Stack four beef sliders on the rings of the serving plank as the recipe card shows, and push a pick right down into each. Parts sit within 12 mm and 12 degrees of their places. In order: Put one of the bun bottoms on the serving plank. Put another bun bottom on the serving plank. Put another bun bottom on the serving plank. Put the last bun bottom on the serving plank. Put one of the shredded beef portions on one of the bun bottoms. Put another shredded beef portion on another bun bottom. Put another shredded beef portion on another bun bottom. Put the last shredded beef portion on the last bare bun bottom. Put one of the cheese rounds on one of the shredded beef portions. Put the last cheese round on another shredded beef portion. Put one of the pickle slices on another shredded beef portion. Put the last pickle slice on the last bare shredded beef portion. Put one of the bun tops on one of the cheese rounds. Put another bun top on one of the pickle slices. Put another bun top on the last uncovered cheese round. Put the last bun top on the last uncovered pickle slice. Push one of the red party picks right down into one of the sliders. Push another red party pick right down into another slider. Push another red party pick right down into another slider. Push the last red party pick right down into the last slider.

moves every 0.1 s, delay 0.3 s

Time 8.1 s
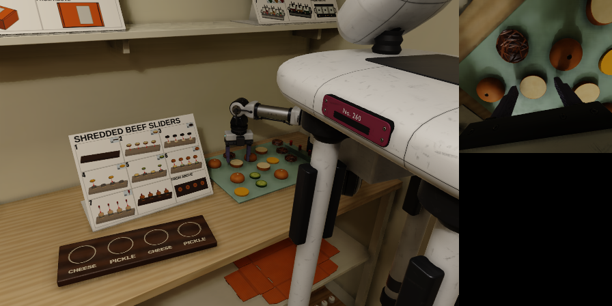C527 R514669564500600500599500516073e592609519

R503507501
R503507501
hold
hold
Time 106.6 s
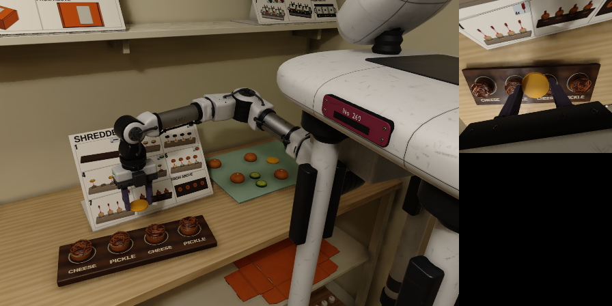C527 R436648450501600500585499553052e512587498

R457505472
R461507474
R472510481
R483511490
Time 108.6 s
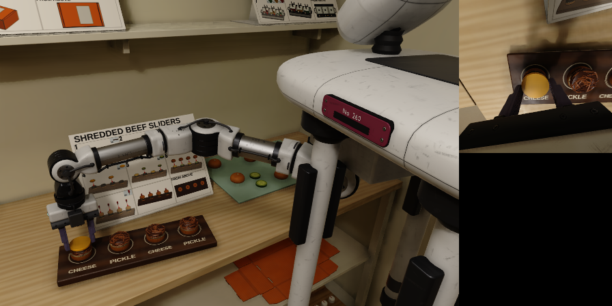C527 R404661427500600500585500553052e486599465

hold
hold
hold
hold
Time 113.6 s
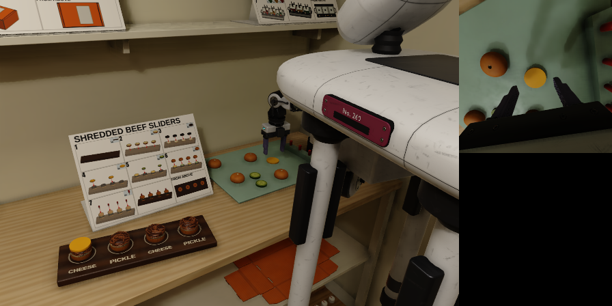C527 R553662572500600500592500538070e616599508

R499514499
R500518500
R501517500
R500514500
R500510500
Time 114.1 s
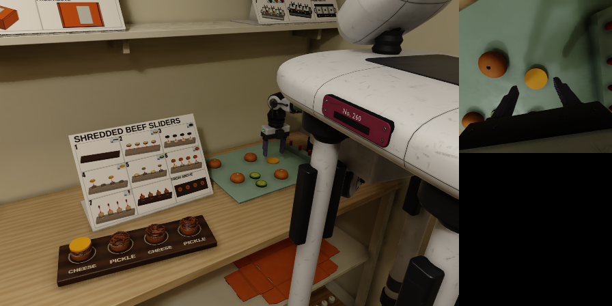C527 R552665572500600500592500538070e616601508

R500506500
R500504500
hold
hold
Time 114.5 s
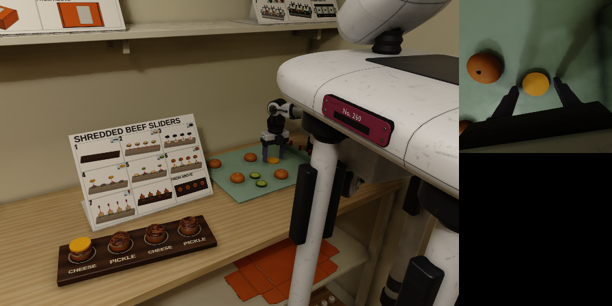C527 R552671572500600500592500538070e616604509

R500500500500500500479
hold
hold
hold
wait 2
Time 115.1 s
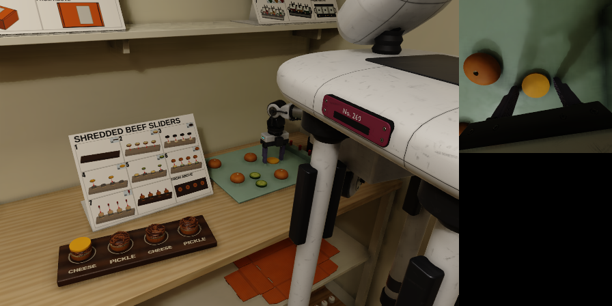C527 R552672572500600500592500538070e616604509

hold
hold
R500493500
R500485500
R499476498
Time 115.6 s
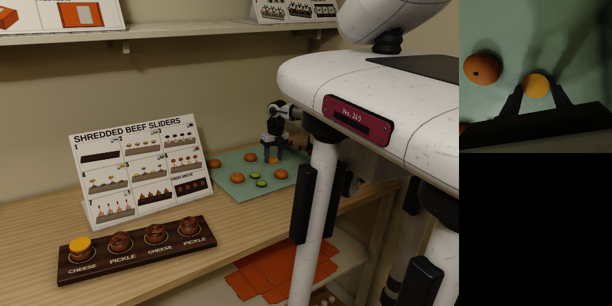C527 R552672572500600500592500538052e616604509

R496470495
R493470492
R490473488
R486476484
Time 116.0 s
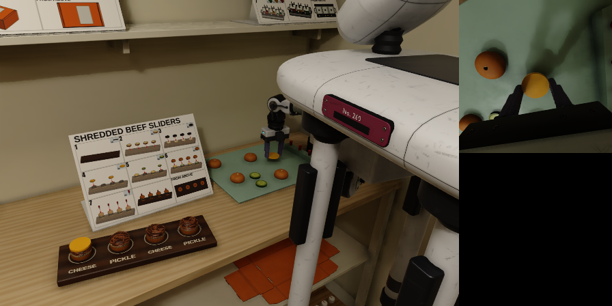C527 R552665571500600500592500538052e616601508

R483480479
R479484476
R476488473
R473492468
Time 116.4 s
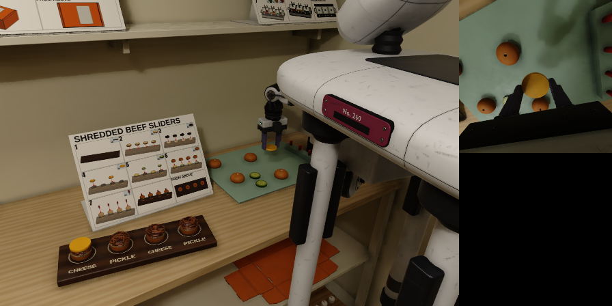C527 R547653565500600500592500538052e616595507

R470495465
R467498462
R465499460
R465500459
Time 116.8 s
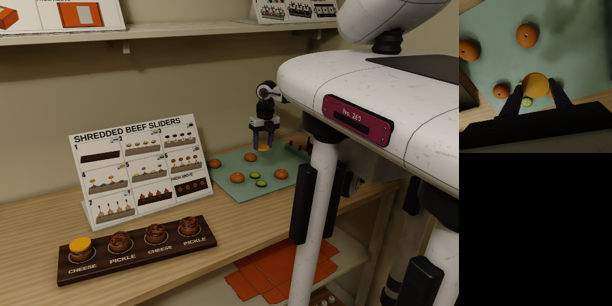C527 R537648552501600500592499538052e615590507

R464500458
R465500459
R465500459
R465500459499500501500
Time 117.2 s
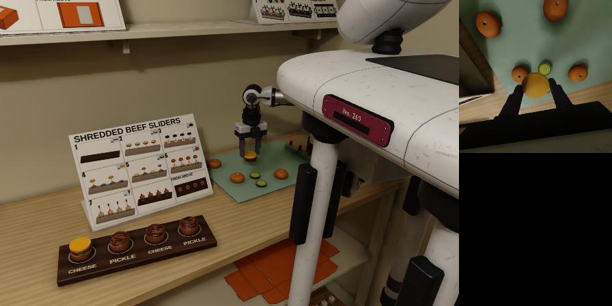C527 R522648534501600500592499538052e610588510

R464500459
R464500459
R465500458
R465500458
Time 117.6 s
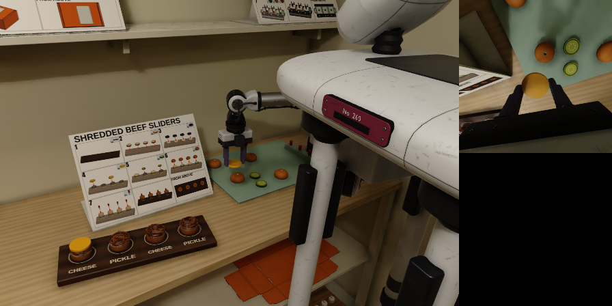C527 R507648516500600500592500538052e599586514

R465500458499500500500
R465500459
R465500459
R465500459
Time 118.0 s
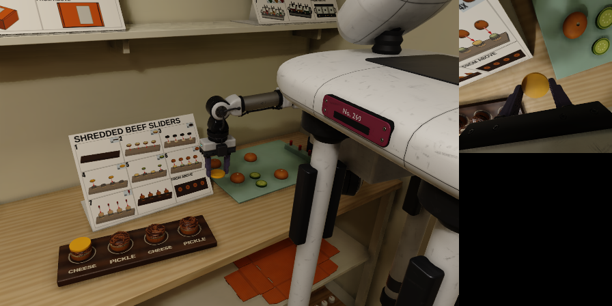C527 R492648497500600500592500538052e582584518

R465500459
R465500458
R465500458
R465500459
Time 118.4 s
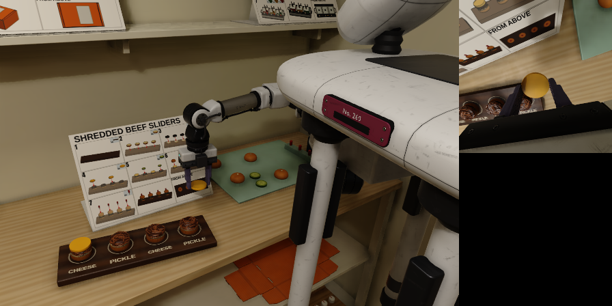C527 R477648478501600500592499538052e561582517

R465502459
R466504461
R470507464
R478510474
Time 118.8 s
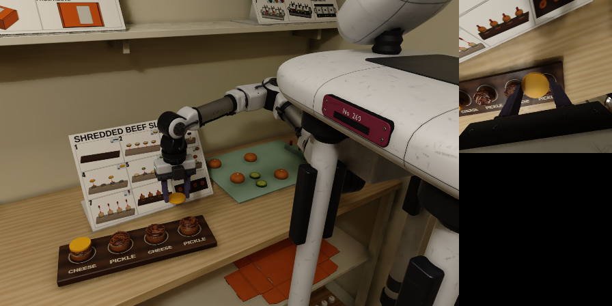C527 R462648460501600500592499538052e538581512

R487511484
R494507493
hold
hold
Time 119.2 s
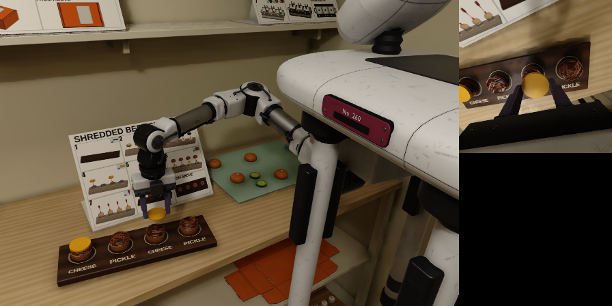C527 R451652446501600500592499538052e521583503

hold
R500506500
R501512499
R501515499
R501514500
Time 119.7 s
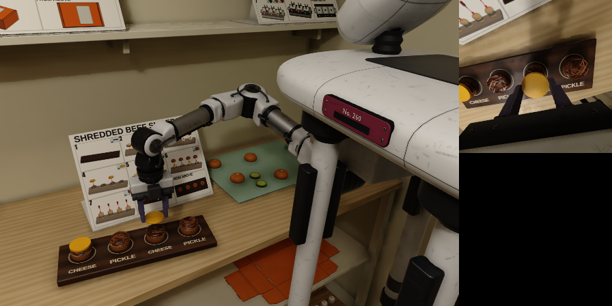C527 R450653445500600500592500538052e519584502

R500511500
R500508500
R500505500
R500503500500500500515
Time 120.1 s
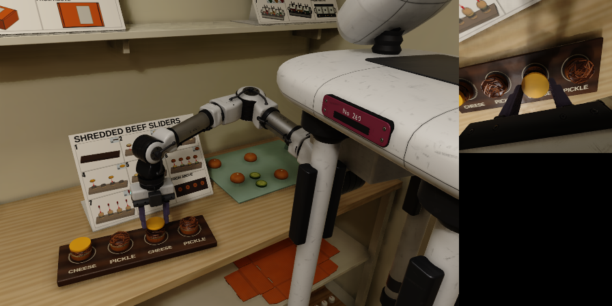C527 R451659445500600500592500538052e518586503

R500502499
hold
R500500500
hold
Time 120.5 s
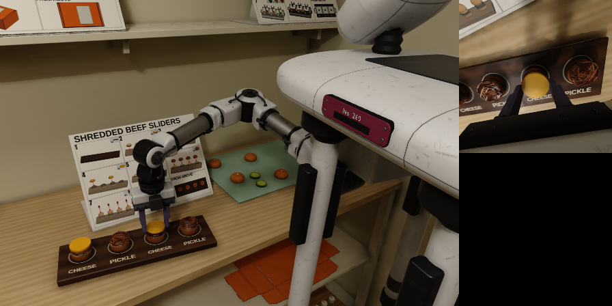C527 R451661445500600500592500538052e518588503

hold
hold
hold
R501493501
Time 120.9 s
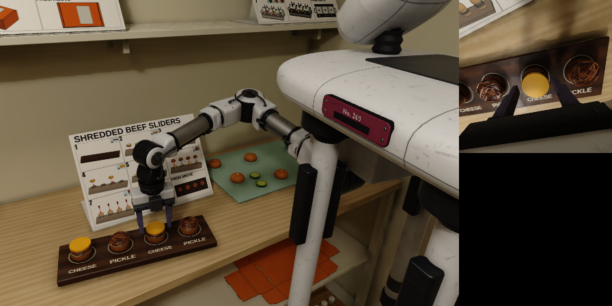C527 R451662445500600500592500538067e518588503

R503485502
R509483508
R517485516e523488510
R527488524500499500500e534488515
R534492530500499500503
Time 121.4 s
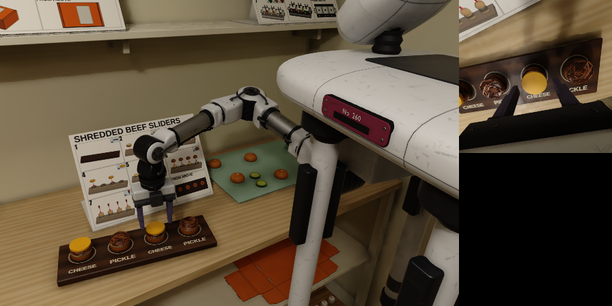C527 R452658445500600500592500538067e519586503

R537495533500499500500
R539498534500498499500
R540499535500497499495
R540500535500497500494
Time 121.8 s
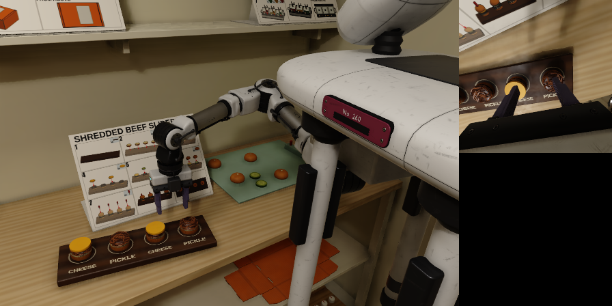C527 R464653457500600500592500539067e533582510

R540500535500498500500
R539500535500498499500
R539500535500498499500
R539501535500498499500
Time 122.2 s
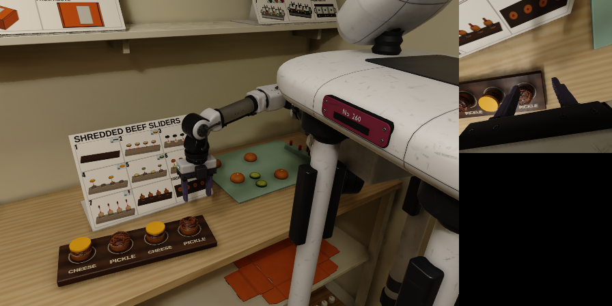C527 R481653473499600500590501543064e556582517

R540500535501497500500
R540500535501497500503
R540500535500498499500
R539500535500498499497
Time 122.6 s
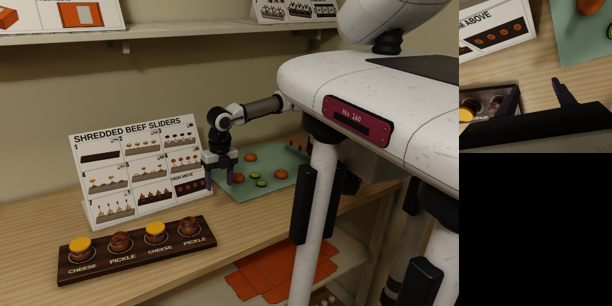C527 R498653488500600499589500546064e580583518

R539501535500498500500
R539503534500498500500
R538505533501498499500
R535508531501498499505
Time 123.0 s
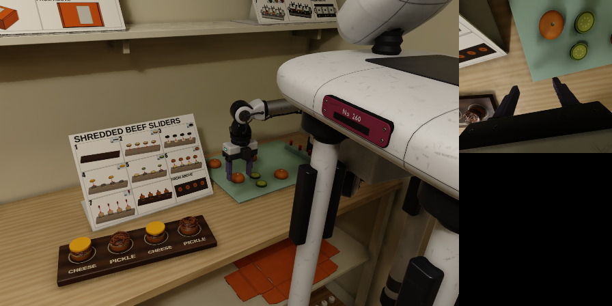C527 R515652504500600499587500549067e602586513

R529512526
R523514520500499500500
R514516512
R508516507
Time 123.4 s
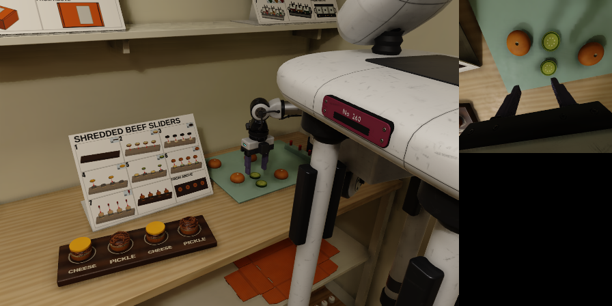C527 R530655518500600500585500552061e618589505

R503510503
hold
hold
hold
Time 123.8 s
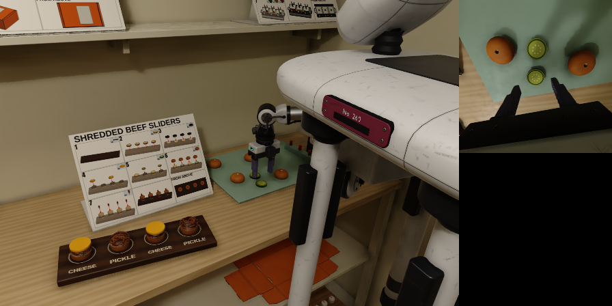C527 R536662523500600499585500553061e623594503

hold
R500508500
R499515500
R499518500
R500516500
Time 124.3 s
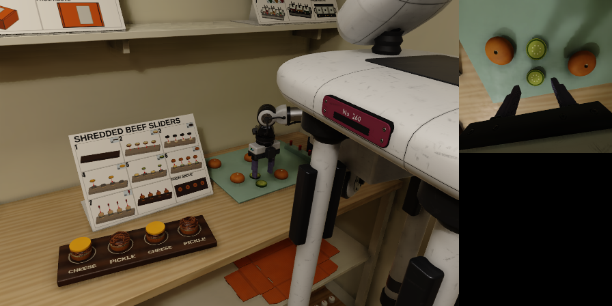C527 R535662523500600500585500553061e623594503

R500513500
R500510500
R500507500
R500504500
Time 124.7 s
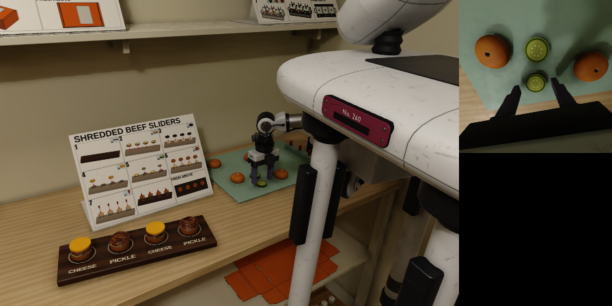C527 R535670523500600499585500553061e622597504

hold
hold
R500500500500500500478
hold
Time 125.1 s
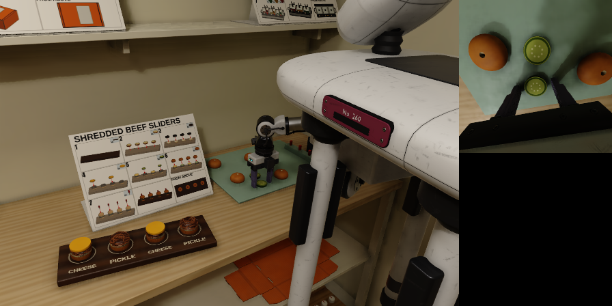C527 R535672523500600499585500553061e622599504

hold
hold
hold
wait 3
R500494500
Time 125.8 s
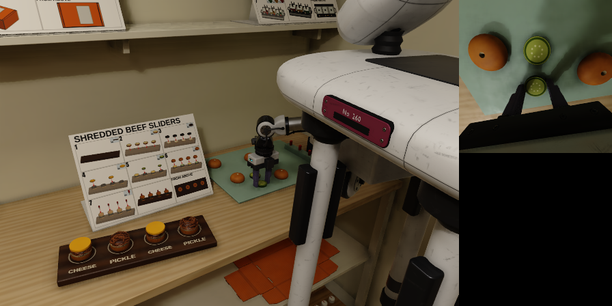C527 R535672523500600499585500553043e622599504

R500486500
R498476498
R496470496
R491469493
R487472490
